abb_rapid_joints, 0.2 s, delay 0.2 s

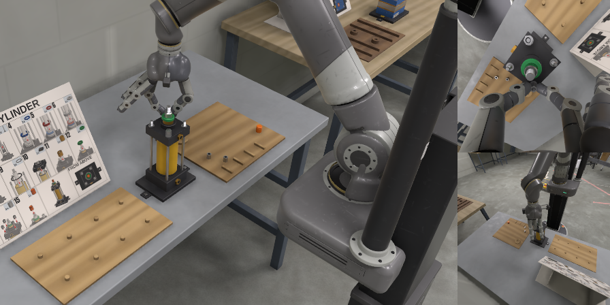R joints -13 32 -17 98 -5 60 -61, 621 1 219, -1 0 -100, 80 59 -1, 7, tips 0 -17 175, 30 119 162, 0 14 177, -30 119 162. Torso joints 830. Base. Camera -253 967 1101, 44 -65 -62, -78 -62 10
MoveAbsJ [-13.3,32.4,-17.2,98.4,-4.5,59.9,-61.2], vmax, fine, tool0;
g_MoveTo 7.4;
Set_thumb [0.0,-16.7,175.5];
Set_index [30.3,119.0,162.0];
Set_middle [0.0,14.0,177.4];
Set_ring [-30.3,119.0,162.0];
Set_torso [830.2];
Set_base [0.0,0.0,0.0];

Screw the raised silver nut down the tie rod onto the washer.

MoveAbsJ [-18.3,33.5,-24.1,98.2,0.3,61.2,-38.7], vmax, fine, tool0;
g_MoveTo 11.7;
Set_thumb [0.0,-19.3,175.7];
Set_index [30.3,122.8,159.0];
Set_middle [0.0,17.1,177.5];
Set_ring [-30.3,122.9,158.9];
